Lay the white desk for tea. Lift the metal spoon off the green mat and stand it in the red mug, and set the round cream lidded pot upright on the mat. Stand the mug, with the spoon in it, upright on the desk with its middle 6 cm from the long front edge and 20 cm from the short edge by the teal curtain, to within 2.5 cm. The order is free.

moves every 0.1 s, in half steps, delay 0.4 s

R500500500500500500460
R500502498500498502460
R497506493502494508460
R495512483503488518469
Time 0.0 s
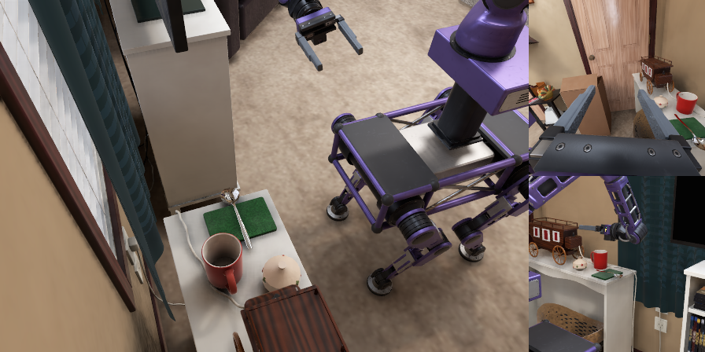C550 R537631440532507406407522470080e568556508

R491520473505482527500
R487528464508474539500
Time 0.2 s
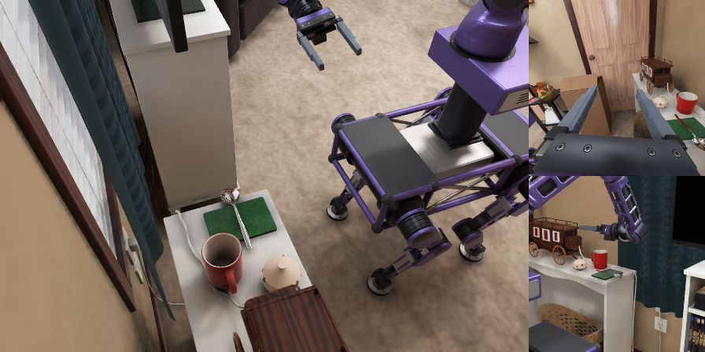C550 R537631440532507406407522470066e568556508

R481534455509466549500
R478540449511460555500
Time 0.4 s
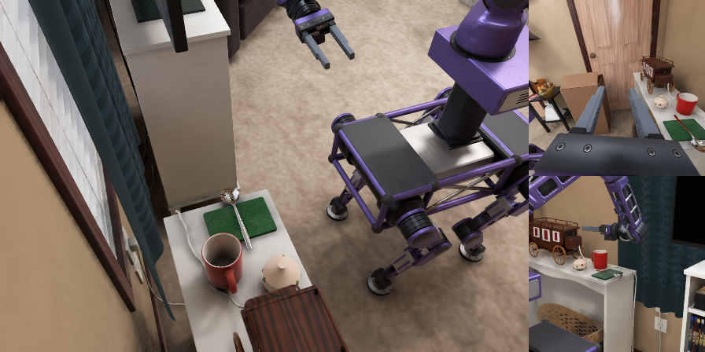C550 R537632439535509407407519467037e568557508

R478544447511456559500
R475544446509454559500
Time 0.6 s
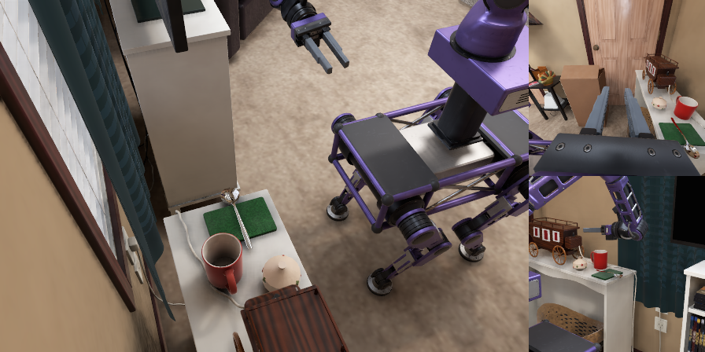C550 R536634435540515410409509460028e566558505

R473542446507452558500
R474540450507450556500
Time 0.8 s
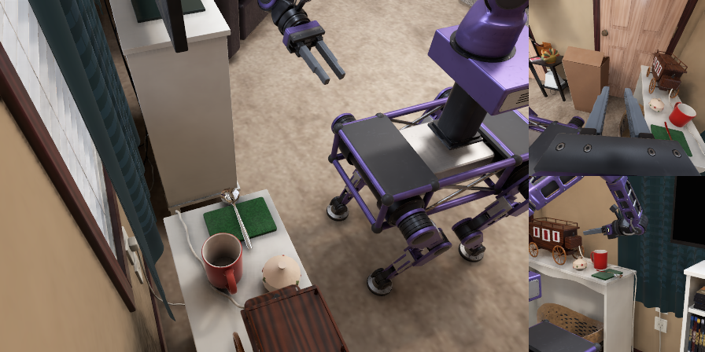C550 R533638430548527417415493448028e564559501

R474540452504448554500
R472540450504446552500
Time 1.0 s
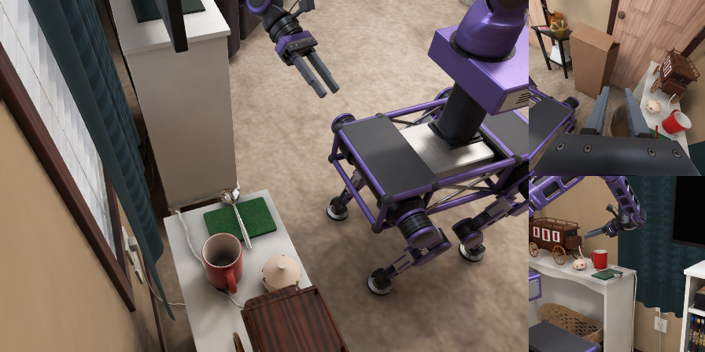C550 R531643424554541427428477434028e562561494

R470538453504444550500
R471536455503442548500
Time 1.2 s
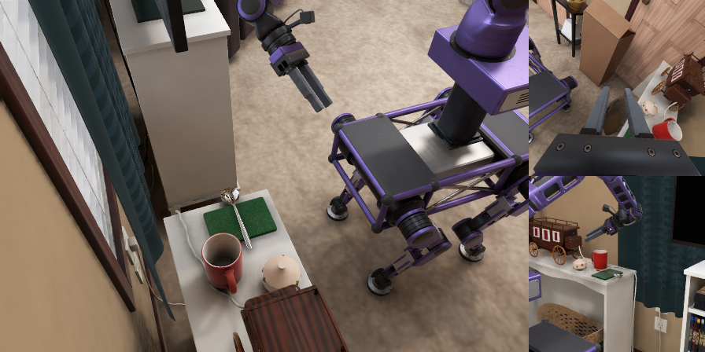C550 R528647419557554438448466422028e560563487

R471536455503440546500
R470536453502438544500
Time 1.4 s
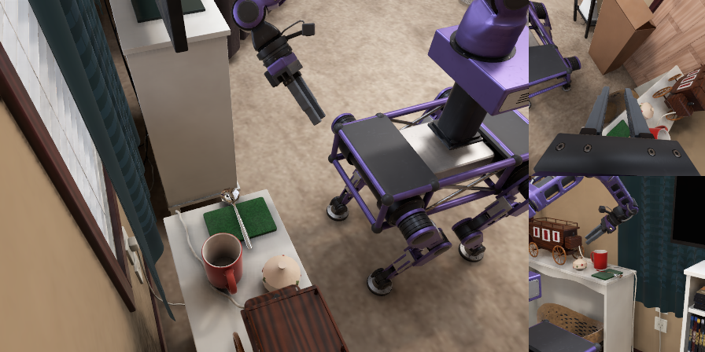C550 R525652413556566450472459413028e559565480

R469534453502436544500
R469534455504436542500
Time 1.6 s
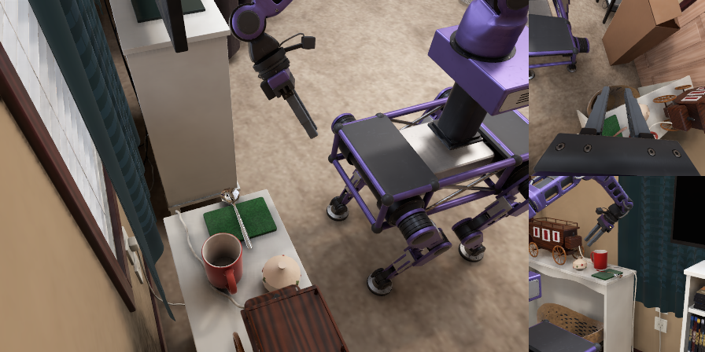C550 R522655408552577463499457410028e558567472

R469532455506436540500
R469530455505436536500
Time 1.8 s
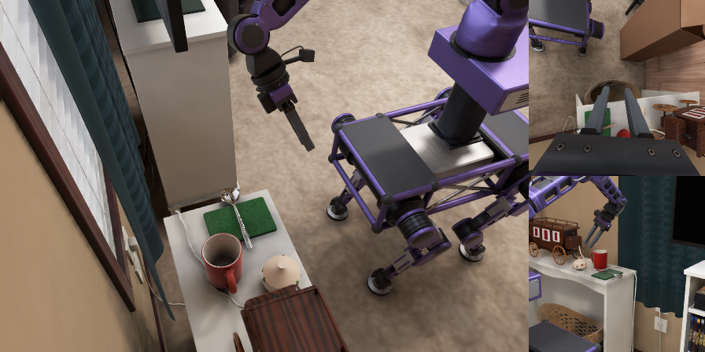C550 R519659403546585474526460412028e558570465

R469528455505434536500
R467528455505432536500
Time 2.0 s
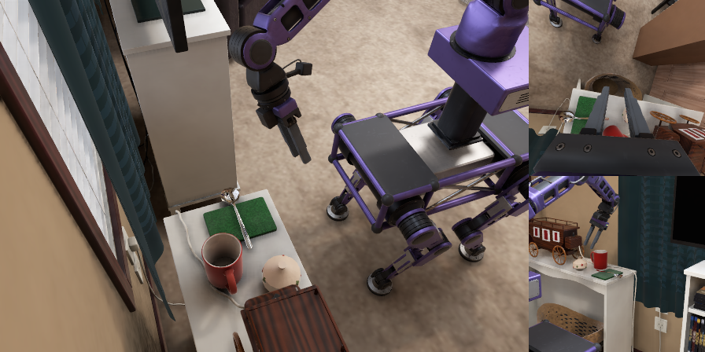C550 R516663398536592485553467422028e559573458

R469528453507434535500
R465536456506436533500
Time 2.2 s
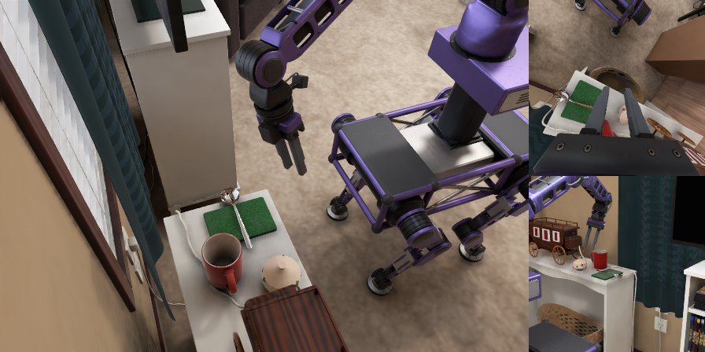C550 R513666393525597494574477437028e560575451

R463546458506440531500
R461560467505446527500
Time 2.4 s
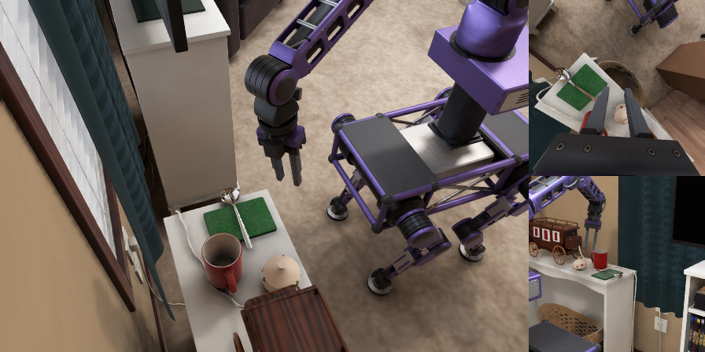C550 R509670388513599501590488457028e562578445

R462572471507454523500
R463576479506460519500
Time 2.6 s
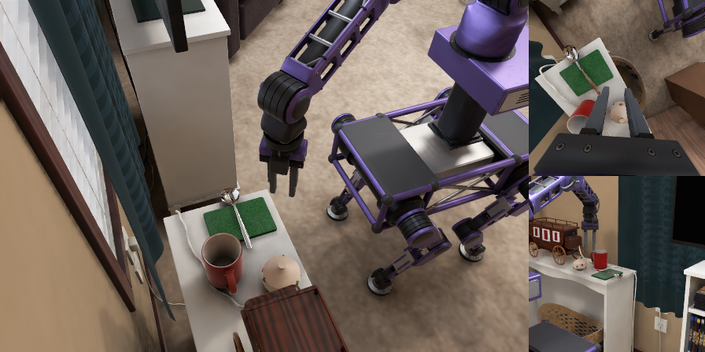C550 R506673383500600505598501480028e564580440

R468572480505466515500
R473556487505474513500
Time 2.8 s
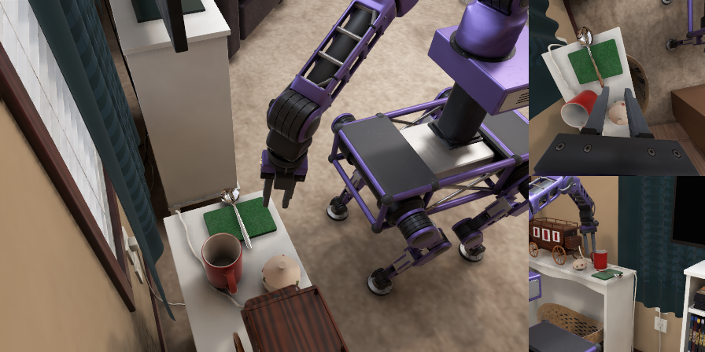C550 R502678379488599506599512503028e565583436

R482540491504482509500
R491518496
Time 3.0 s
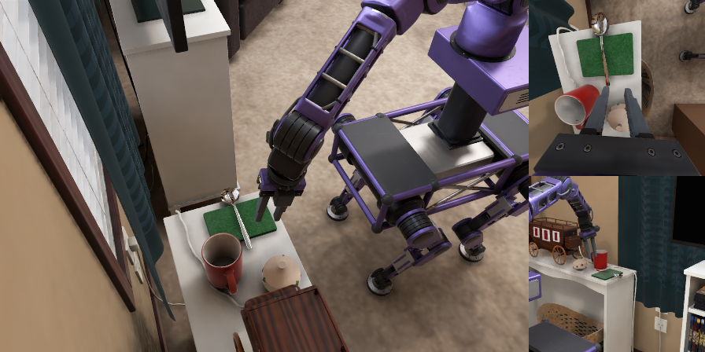C550 R497686376479598506596519519028e566588433

R496508499498498502500
hold
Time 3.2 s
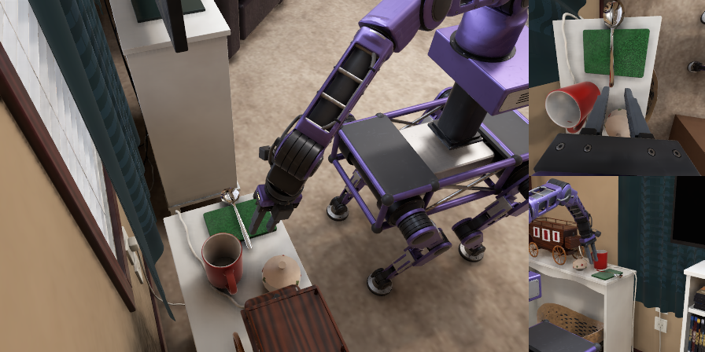C550 R494693374474596505592524531028e565594430

R500500500500500500500
hold
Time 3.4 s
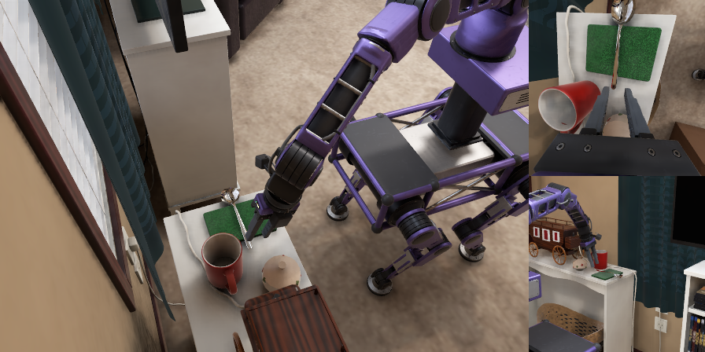C550 R493697373471595504589526537028e565598429

R502500500500500500495
R498500500498500498500
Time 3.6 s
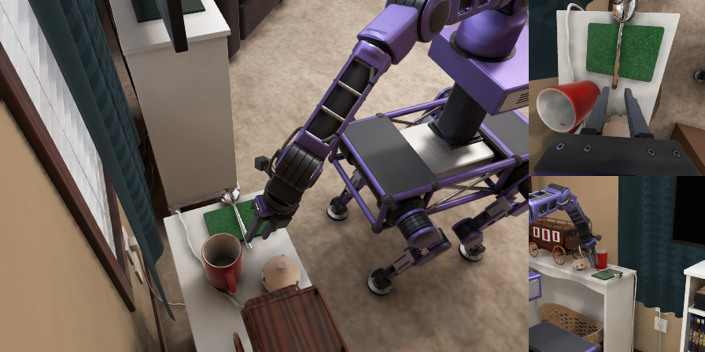C550 R492697373470595504589527537028e565599429

R496502501495500497500
R493508503490500492500
